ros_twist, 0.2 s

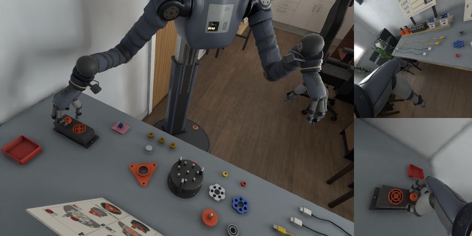R 246 -659 76, 0 -1 -100, 30 -95 1, 35, tips 14 25 124, 24 73 126, 5 77 127, -10 40 66, -21 39 60. L 577 114 243, 0 0 -100, -100 0 0, 96, tips 15 12 123, 21 -106 124, 4 -106 125, -13 -107 122, -28 -104 102. Base. Camera 877 -553 675, -62 35 -70, 38 92 13

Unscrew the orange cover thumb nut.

right_twist: {linear: {x: 0.042, y: -0.052, z: 0.001}, angular: {x: 0.00, y: 0.00, z: 0.00}}
right_gripper: {position: 0.028}
right_thumb: {thumb_x: 0.000, thumb_y: 0.000, thumb_z: 0.000}
right_index: {index_x: -0.004, index_y: -0.006, index_z: 0.000}
right_middle: {middle_x: 0.000, middle_y: 0.000, middle_z: 0.000}
right_ring: {ring_x: 0.000, ring_y: 0.000, ring_z: 0.000}
right_little: {little_x: 0.000, little_y: 0.000, little_z: 0.000}
left_twist: {linear: {x: 0.000, y: 0.005, z: -0.002}, angular: {x: 0.00, y: 0.00, z: 0.00}}
left_gripper: {position: 0.096}
left_thumb: {thumb_x: 0.000, thumb_y: 0.000, thumb_z: 0.000}
left_index: {index_x: 0.000, index_y: 0.000, index_z: 0.000}
left_middle: {middle_x: 0.000, middle_y: 0.000, middle_z: 0.000}
left_ring: {ring_x: 0.000, ring_y: 0.000, ring_z: 0.000}
left_little: {little_x: 0.000, little_y: 0.000, little_z: 0.000}
cmd_vel: {linear: {x: 0.002, y: 0.000}, angular: {z: 0.02}}
